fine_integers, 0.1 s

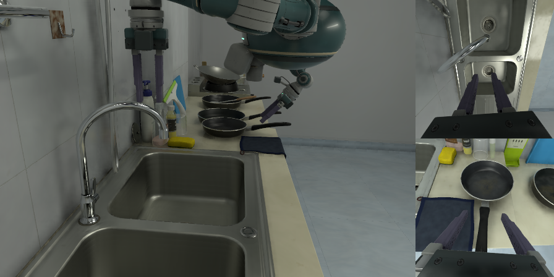R 31 -354 934, 68 -5 -73, -7 -100 0, 80. L 336 342 1164, -1 0 -100, -100 -7 1, 30. Camera 152 1007 1318, 8 -94 -34, -100 -9 2
3051,-35384,93371,29006,-1040,11356,7951,33569,34190,116425,22977,-21349,-34,2996

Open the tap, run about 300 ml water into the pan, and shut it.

3861,-35539,90871,28993,-1071,11343,5851,33575,34190,116436,22969,-21360,-35,2996
